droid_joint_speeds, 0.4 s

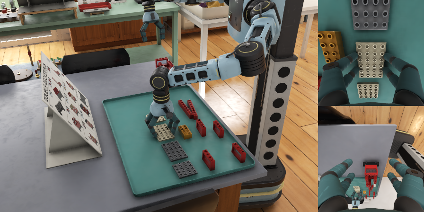R joints 59 57 -52 98 -86 95 23, 470 -240 919, -8 33 -94, -97 -22 0, 80, tips 19 -48 131, 19 48 131, -19 48 131, -19 -48 131. L joints 64 64 -80 82 -100 76 32, 491 408 781, 0 0 -100, 97 24 0, 55, tips 18 35 131, 19 -36 131, -19 -36 131, -19 36 131. Torso joints 653. Base. Camera 574 1417 1510, -6 -85 -52, -100 9 -3

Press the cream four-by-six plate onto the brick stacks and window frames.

[0.01, -0.01, 0.00, -0.01, 0.00, 0.00, 0.00, 0.29, 0.000, 0.000, 0.000, 0.000, 0.000, 0.000, 0.000, 0.000, 0.000, 0.000, 0.000, 0.000, -0.02, -0.02, -0.01, -0.03, 0.00, -0.02, -0.01, 0.64, 0.000, 0.001, 0.001, 0.000, 0.002, -0.001, 0.000, -0.003, 0.001, 0.000, -0.002, 0.000, -0.001, 0.000, 0.000, 0.000]
